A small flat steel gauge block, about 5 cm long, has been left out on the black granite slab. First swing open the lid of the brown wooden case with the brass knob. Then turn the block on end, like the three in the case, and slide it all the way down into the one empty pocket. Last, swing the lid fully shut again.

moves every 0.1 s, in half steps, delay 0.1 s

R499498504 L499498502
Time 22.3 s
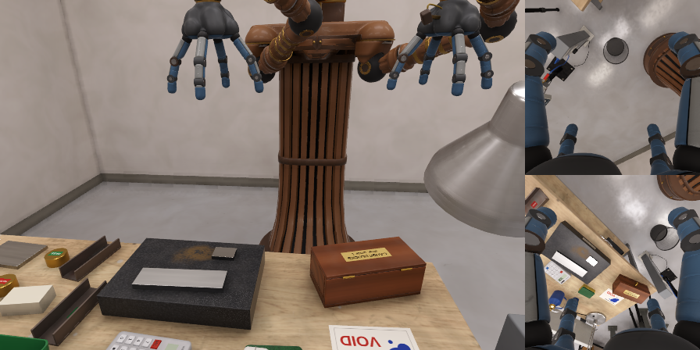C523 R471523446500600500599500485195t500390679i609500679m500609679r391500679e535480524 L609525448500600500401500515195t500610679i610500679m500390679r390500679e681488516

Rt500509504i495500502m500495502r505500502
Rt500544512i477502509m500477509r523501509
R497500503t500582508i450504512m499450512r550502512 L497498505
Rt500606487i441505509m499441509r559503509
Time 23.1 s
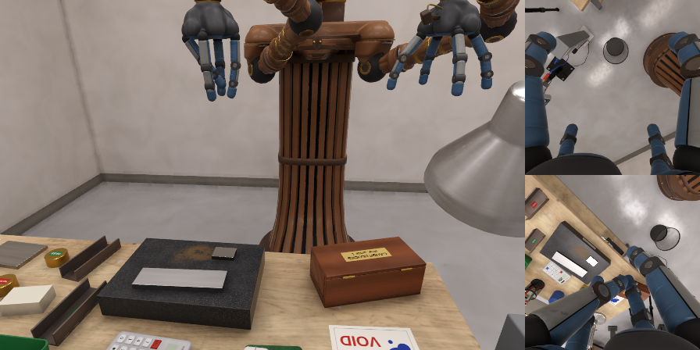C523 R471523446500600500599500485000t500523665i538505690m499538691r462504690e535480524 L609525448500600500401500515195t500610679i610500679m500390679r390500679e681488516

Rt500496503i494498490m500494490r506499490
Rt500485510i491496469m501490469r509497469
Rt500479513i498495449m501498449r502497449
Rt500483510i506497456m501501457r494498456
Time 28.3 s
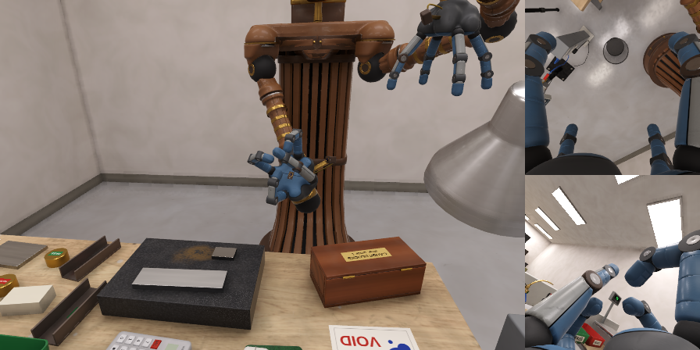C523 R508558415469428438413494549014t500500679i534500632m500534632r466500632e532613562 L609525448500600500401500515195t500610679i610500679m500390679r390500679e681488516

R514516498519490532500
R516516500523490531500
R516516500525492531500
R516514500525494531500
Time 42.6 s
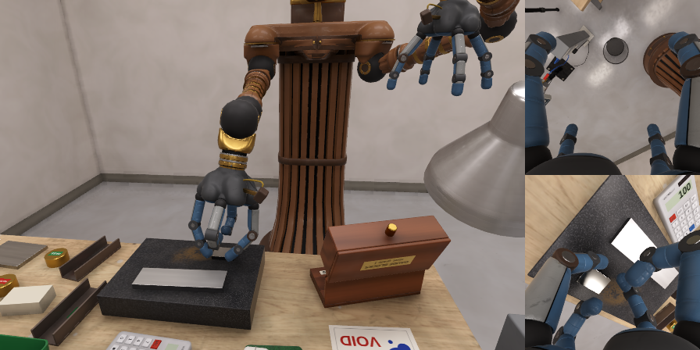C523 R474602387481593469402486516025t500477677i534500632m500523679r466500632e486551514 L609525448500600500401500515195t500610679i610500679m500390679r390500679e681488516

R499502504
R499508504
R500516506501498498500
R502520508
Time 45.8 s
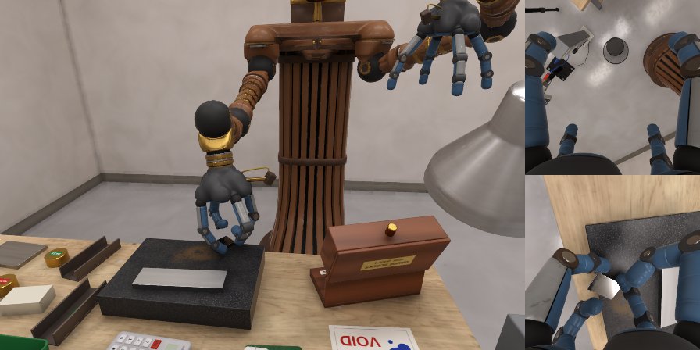C523 R480606401511597478413498451022t500482673i534500632m499523680r466500632e476561519 L609525448500600500401500515195t500610679i610500679m500390679r390500679e681488516

R500500516503510495500t500497503m501496497
R495498518t500497503
R495496514m500501500
R499496511t500498501m499504502
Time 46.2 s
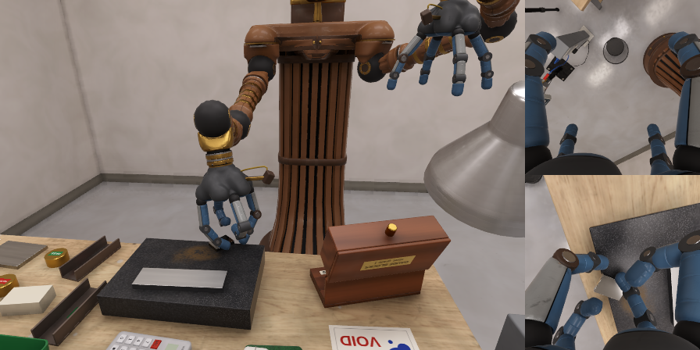C523 R480606403512597479410502457021t500478677i534500632m501519677r466500632e476563520 L609525448500600500401500515195t500610679i610500679m500390679r390500679e681488516

R502488506t500499500m499507504
R501478502m498508505
R501466502497498503500m499505503
R500462506491496506500m500498499
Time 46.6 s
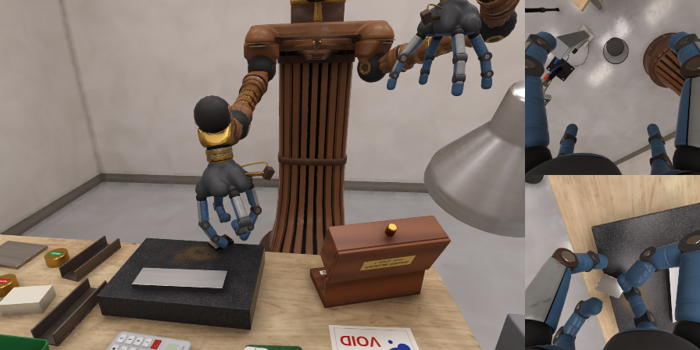C523 R481601404511597478410500456030t500477677i534500632m499527682r466500632e476563520 L609525448500600500401500515195t500610679i610500679m500390679r390500679e681488516

R496476516485490512500
R494490522479484516500m501496498
R492498525476482519500e478566539
R494498522474482519500e476562542
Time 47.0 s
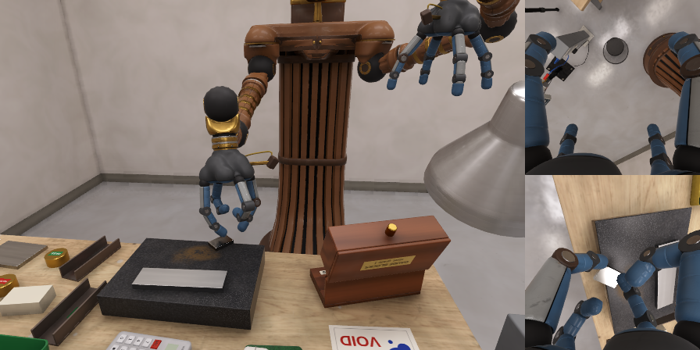C523 R480598406504594467415486450027t500477677i534500632m500523680r466500632e473572524 L609525448500600500401500515195t500610679i610500679m500390679r390500679e681488516

R492500523476484519500
R492500523476484519500
R494500524477482521500
R494500524477482521500
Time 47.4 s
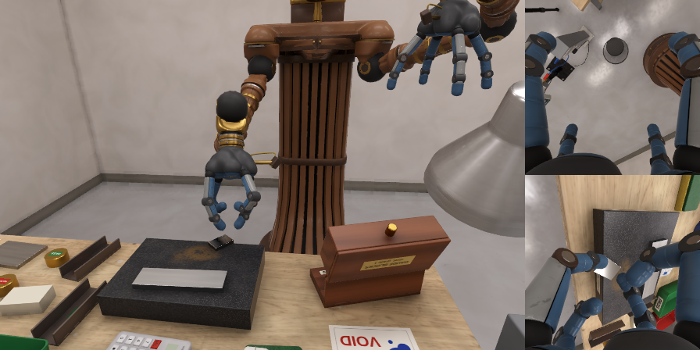C523 R478598410496586450425464444026t500477677i534500632m500523679r466500632e468586535 L609525448500600500401500515195t500610679i610500679m500390679r390500679e681488516

R494498522474484519500
R492498523474484519500
R492500523476482519500
R492500523476482519500
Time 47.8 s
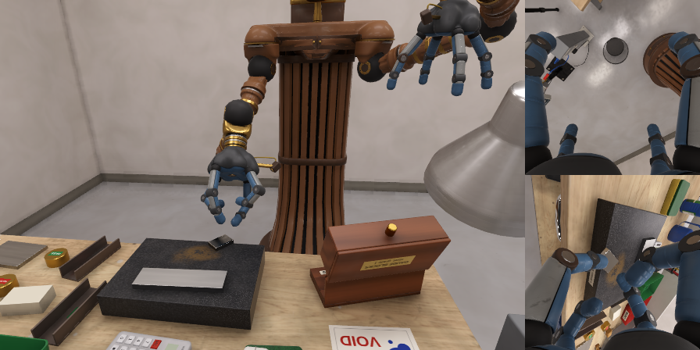C523 R477597414491574434440443444026t500477677i534500632m500523679r466500632e466599546 L609525448500600500401500515195t500610679i610500679m500390679r390500679e681488516

R492500523474484519500
R494500522474484519500
R492500523474484519500
R491498521474484519500
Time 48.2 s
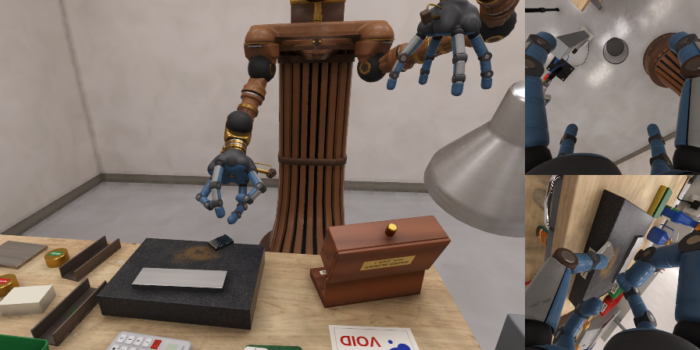C523 R476596418490559420457425449026t500477677i534500632m500523679r466500632e466610559 L609525448500600500401500515195t500610679i610500679m500390679r390500679e681488516

R493498521478484518500e500534554
R495500518481488515500e499526544
R495500512488494508500e503516526
hold
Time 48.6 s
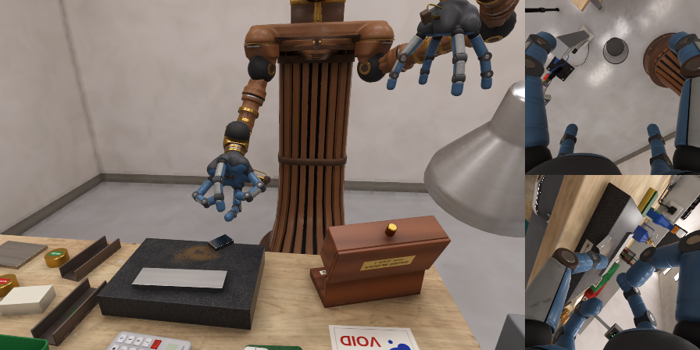C523 R474596422492546411472414458026t500477677i534500632m500523679r466500632e467618572 L609525448500600500401500515195t500610679i610500679m500390679r390500679e681488516

hold
R500498500500500500500
R499500502
R499508502495496505500
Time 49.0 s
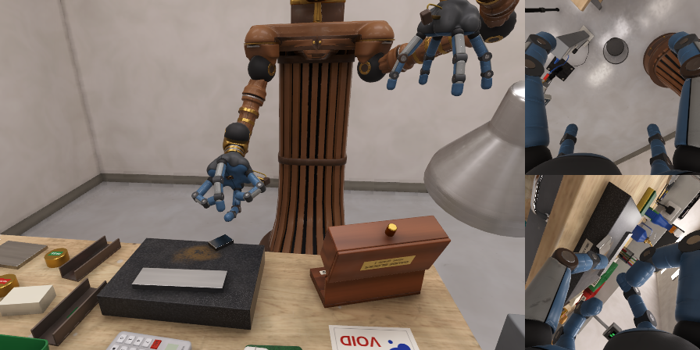C523 R474596422492545411473413459026t500477677i534500632m500523679r466500632e467619573 L609525448500600500401500515195t500610679i610500679m500390679r390500679e681488516

R498516501488492509500
R498528499481488515500
R497538497476486519500
R496542495473484522500
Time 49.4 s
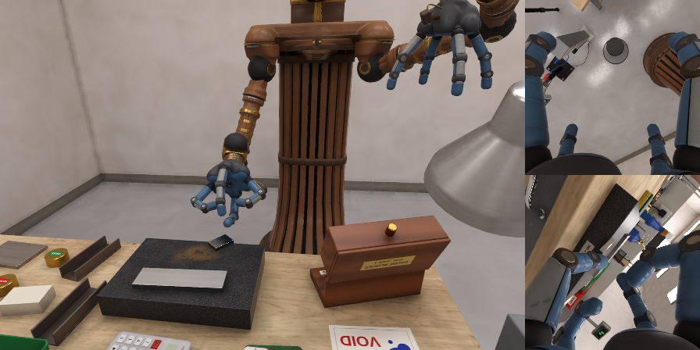C523 R474600421495535407483407466026t500477677i534500632m500523679r466500632e469622578 L609525448500600500401500515195t500610679i610500679m500390679r390500679e681488516

R498540494475484521500
R497532488479488516500
R497520480486494510500
R499510475
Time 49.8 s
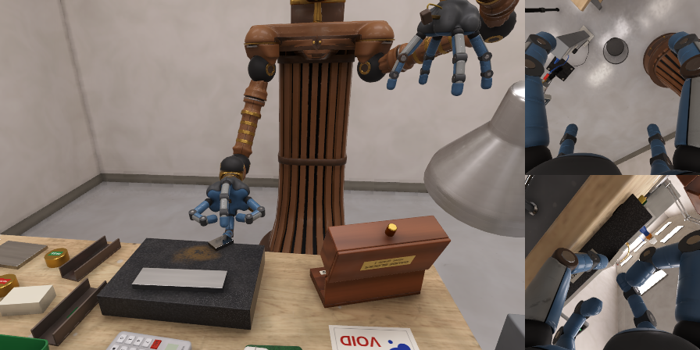C523 R474608418501519402499402481026t500477677i534500632m500523679r466500632e472626587 L609525448500600500401500515195t500610679i610500679m500390679r390500679e681488516

R501502475498498501500
R499498480
R499498488
R499498496
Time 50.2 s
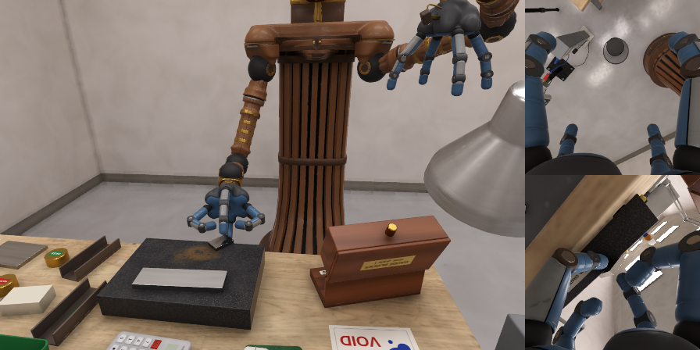C523 R474609412501518402500402482026t500477677i534500632m500523679r466500632e469624582 L609525448500600500401500515195t500610679i610500679m500390679r390500679e681488516

R498498501
hold
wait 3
R500500500
hold
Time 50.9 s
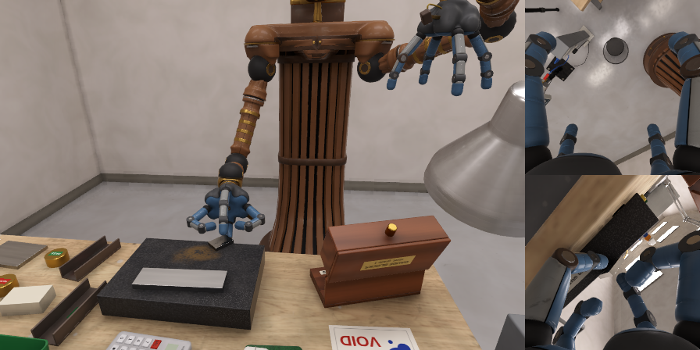C523 R474609412501518402500402482026t500477677i534500632m500523679r466500632e469624582 L609525448500600500401500515195t500610679i610500679m500390679r390500679e681488516

hold
Rt500503498
Rt500502499
Rt500501500
Rt500507504m500492499
hold
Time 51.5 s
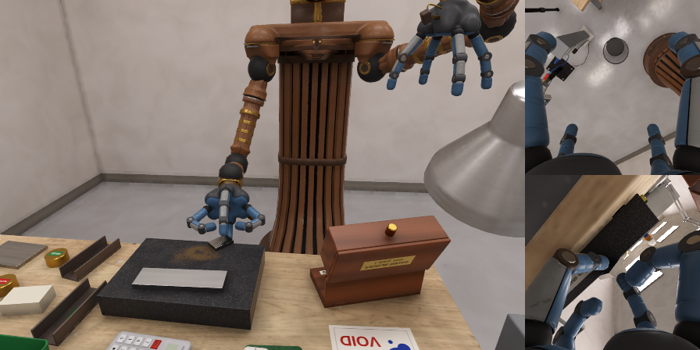C523 R474609412501518402500402482024t500479677i534500632m500522679r466500632e469623582 L609525448500600500401500515195t500610679i610500679m500390679r390500679e681488516

Rt500507503m500492499
Rt500510499m500491498
Rt500517494m500490497
Rt500526486m500489496
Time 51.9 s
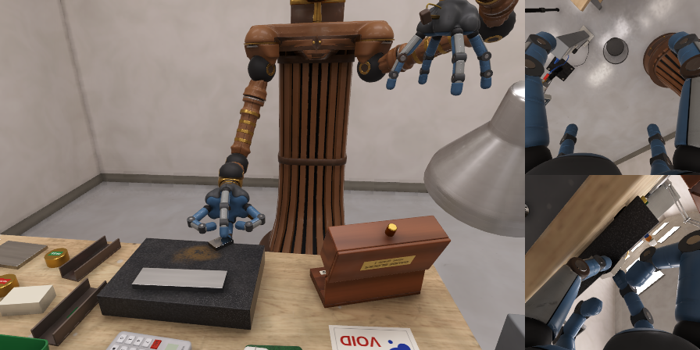C523 R474609413501519402500402481005t500488681i534500632m500513679r466500632e469624583 L609525448500600500401500515195t500610679i610500679m500390679r390500679e681488516

Rm499489496
Rt500516490m499487494
Rt500509494
Rt500502497
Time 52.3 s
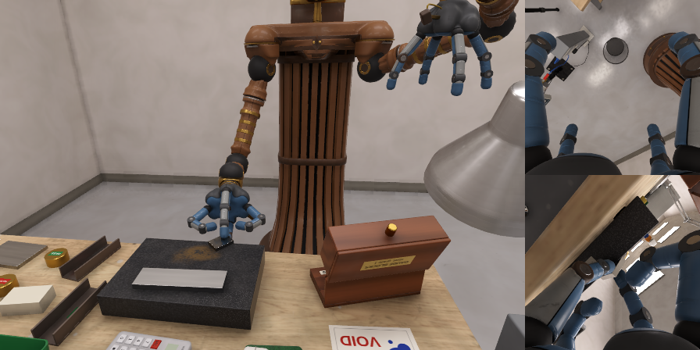C523 R474609413501519402500402481004t500491680i534500632m500515681r466500632e470624583 L609525448500600500401500515195t500610679i610500679m500390679r390500679e681488516

Rt500498499
Rt500497499
Rt500500498
Rt500506495m500489494
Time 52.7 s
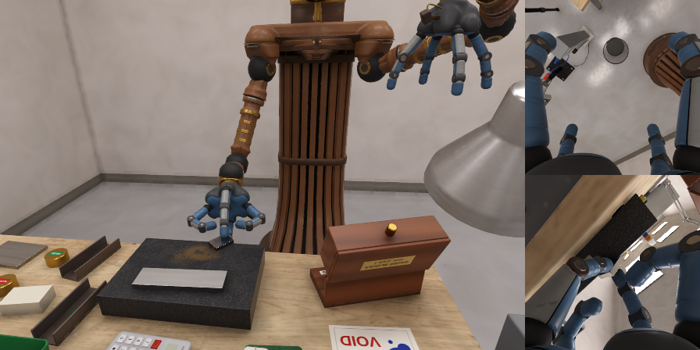C523 R474608412501518402500402482004t500486679i534500632m500510679r466500632e469624582 L609525448500600500401500515195t500610679i610500679m500390679r390500679e681488516

R499500496t500509495m500489494
R500498500t500510495
R499490502t500510495
R499482504
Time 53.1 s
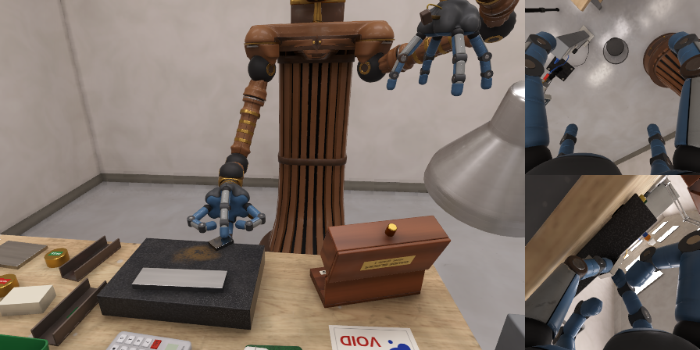C523 R474608412501518402500402482004t500487679i534500632m500510679r466500632e469624582 L609525448500600500401500515195t500610679i610500679m500390679r390500679e681488516

R502472506499500498500
R508468506501502496500t500510495
R517468502504506491500t500510495m500488494
R528472496506508486500
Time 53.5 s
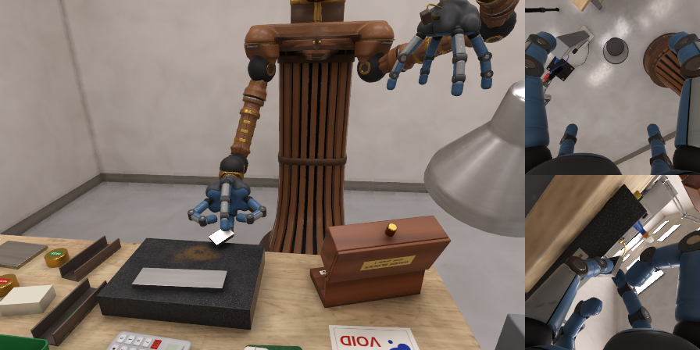C523 R475603413501519402498402481004t500488679i534500632m500511680r466500632e469623581 L609525448500600500401500515195t500610679i610500679m500390679r390500679e681488516

R541476491509512479500t500510495
R550482484511514472500
R555484483512516470500e519478447
R553484483514516469500
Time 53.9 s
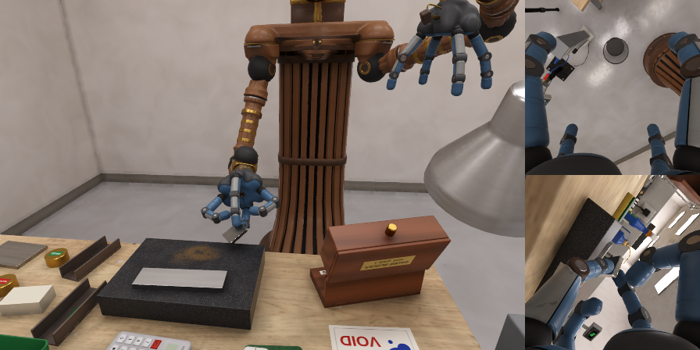C523 R485599410496527404478406475004t500489679i534500632m499513681r466500632e474622575 L609525448500600500401500515195t500610679i610500679m500390679r390500679e681488516

R552484484514516469500
R553484483514516469500
R554484485515516471500
R554486485513516472500
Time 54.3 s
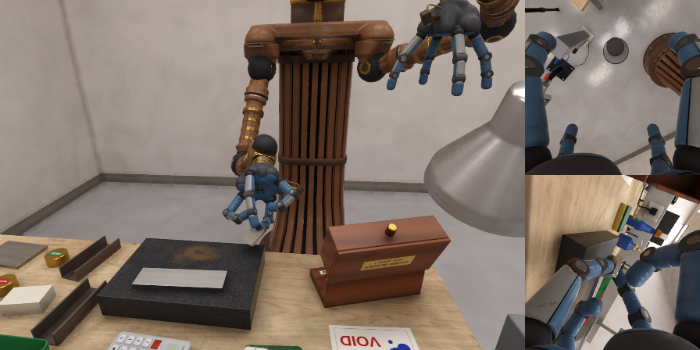C523 R497597406492538408454417469004t500489679i534500632m499513681r466500632e479616563 L609525448500600500401500515195t500610679i610500679m500390679r390500679e681488516

R553490488512516470500
R553492490514514469500
R551496490514514469500
R551496490514516469500
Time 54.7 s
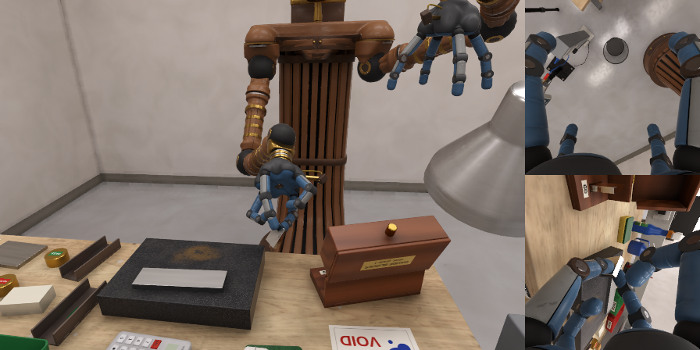C523 R510596402492551414430436468004t500489679i534500632m499513681r466500632e487609551 L609525448500600500401500515195t500610679i610500679m500390679r390500679e681488516

R552498492514516469500
R552498492512514470500
R552498492512514470500e527466462
R552498492514514469500e527464462
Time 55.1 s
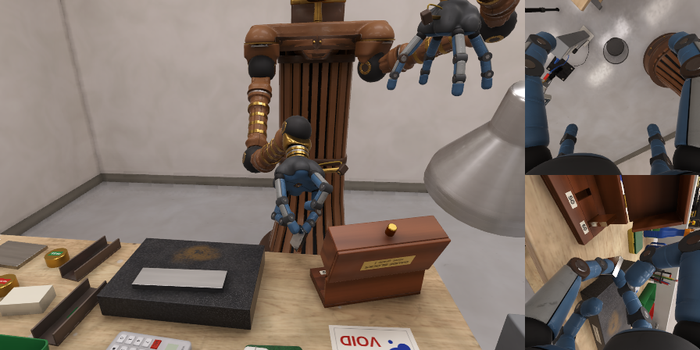C523 R522596400496561421414458472004t500489679i534500632m499513681r466500632e493603543 L609525448500600500401500515195t500610679i610500679m500390679r390500679e681488516

R552500494515514471500e532466464
R555502495514516469500
R558504501512516470500
R557506505513514472500
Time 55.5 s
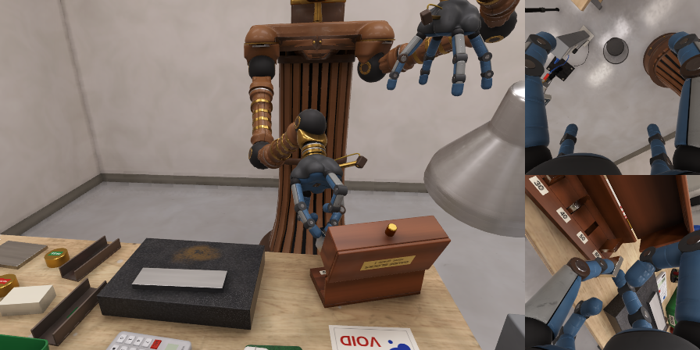C523 R533597399501569427405479479004t500489679i534500632m499513681r466500632e499598538 L609525448500600500401500515195t500610679i610500679m500390679r390500679e681488516

R549504505510510476500
R533502506506508484500
R518502505504504491500
hold
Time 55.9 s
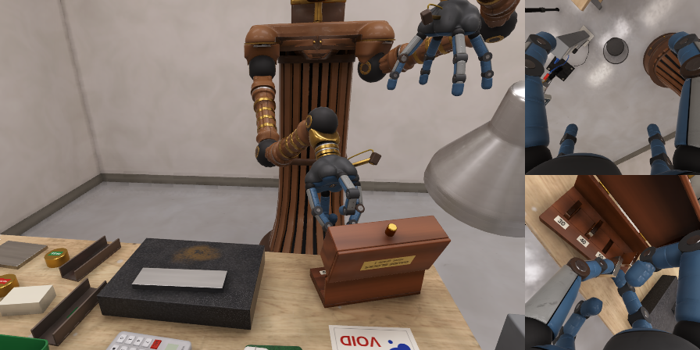C523 R543599400507573432401495485004t500489679i534500632m499513681r466500632e506595535 L609525448500600500401500515195t500610679i610500679m500390679r390500679e681488516

hold
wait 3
R497496503
hold
hold
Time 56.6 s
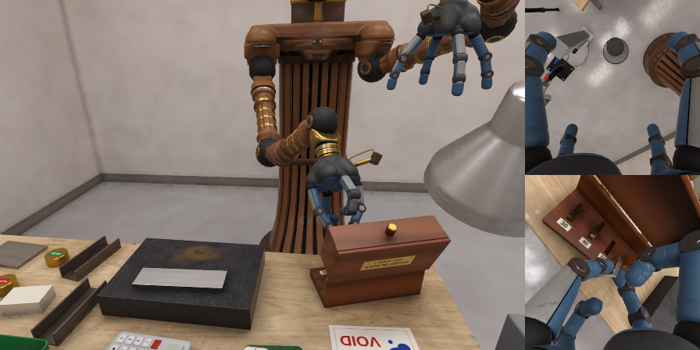C523 R543599399507573432401496485004t500489679i534500632m499513681r466500632e506595535 L609525448500600500401500515195t500610679i610500679m500390679r390500679e681488516

hold
R501500496500502500500
R503504487499502502500
R506506478498504507500
R508510469498506509500
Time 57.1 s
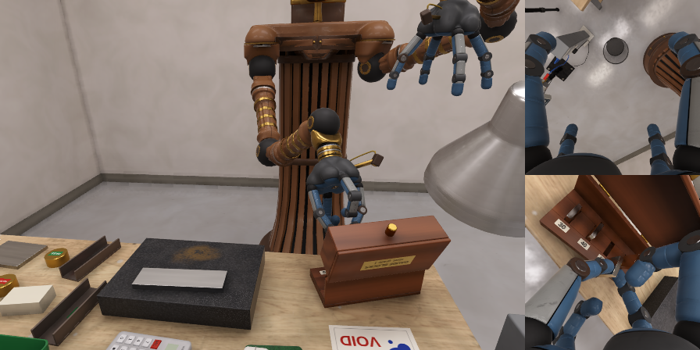C523 R543600398506573432401495486004t500489679i534500632m499513681r466500632e507594534 L609525448500600500401500515195t500610679i610500679m500390679r390500679e681488516

R509512466496506509500
R508512467496504507500
R505510474497504505500
R505508480497502503500
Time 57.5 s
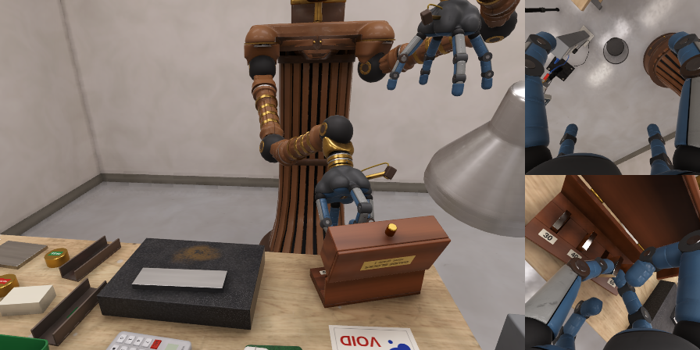C523 R545603390499572431401488490004t500489679i534500632m499513681r466500632e510588530 L609525448500600500401500515195t500610679i610500679m500390679r390500679e681488516

R503506489
R500502494
R498498499
hold
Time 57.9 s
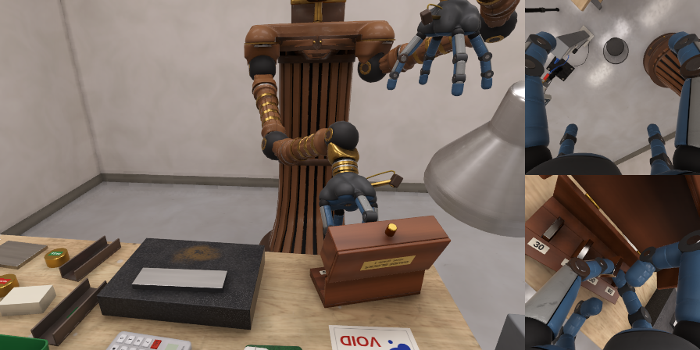C523 R546605386497572430401487491004t500489679i534500632m499513681r466500632e512586529 L609525448500600500401500515195t500610679i610500679m500390679r390500679e681488516

hold
hold
R498498501
R498500501
R498502501
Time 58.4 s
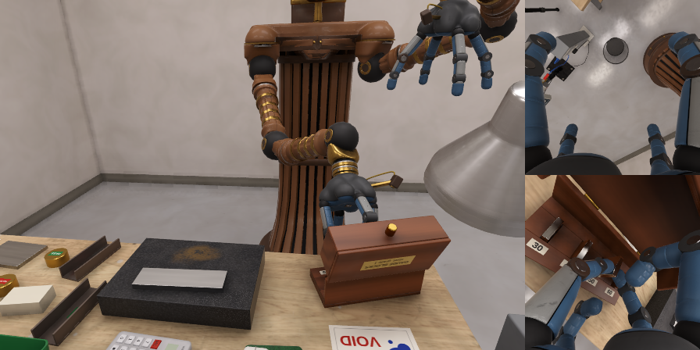C523 R546605386497571430401487491004t500489679i534500632m499513681r466500632e512586529 L609525448500600500401500515195t500610679i610500679m500390679r390500679e681488516

R498504499
R498504499
R498504501498500501500
R499504502496500501500
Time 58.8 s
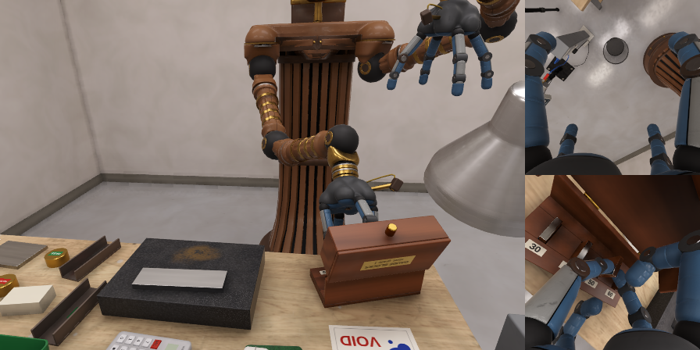C523 R546607385497571430401487491004t500489679i534500632m499513681r466500632e512585529 L609525448500600500401500515195t500610679i610500679m500390679r390500679e681488516

R500506506492500500500
R498506509489500499500
R496510509489500497500
R496506507491500498500
